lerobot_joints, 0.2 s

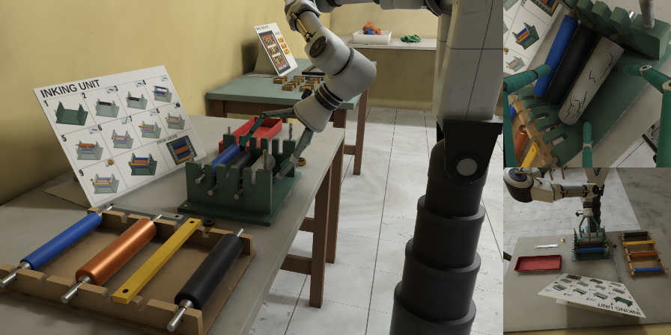R joints 91 33 -119 143 -149 93 122, 400 -110 85, 64 -3 -77, -77 6 -64, 131, tips 0 -72 199, 62 36 200, -62 36 199. Torso joints 372. Camera 179 836 457, 24 -90 -37, -97 -26 0
{"j1.pos": 91.4, "j2.pos": 32.7, "j3.pos": -119.3, "j4.pos": 142.9, "j5.pos": -149.2, "j6.pos": 92.6, "j7.pos": 122.2, "grip.pos": 75, "thumb_x.pos": 0.0, "thumb_y.pos": -72.2, "thumb_z.pos": 199.4, "index_x.pos": 62.1, "index_y.pos": 35.9, "index_z.pos": 199.6, "middle_x.pos": -61.8, "middle_y.pos": 35.8, "middle_z.pos": 199.4, "t1.pos": 371.8}

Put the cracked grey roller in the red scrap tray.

{"j1.pos": 90.7, "j2.pos": 32.6, "j3.pos": -121.2, "j4.pos": 139.9, "j5.pos": -150.9, "j6.pos": 90.0, "j7.pos": 122.1, "grip.pos": 75, "thumb_x.pos": 0.0, "thumb_y.pos": -72.4, "thumb_z.pos": 199.3, "index_x.pos": 62.3, "index_y.pos": 36.2, "index_z.pos": 199.6, "middle_x.pos": -62.0, "middle_y.pos": 36.0, "middle_z.pos": 199.3, "t1.pos": 373.7}
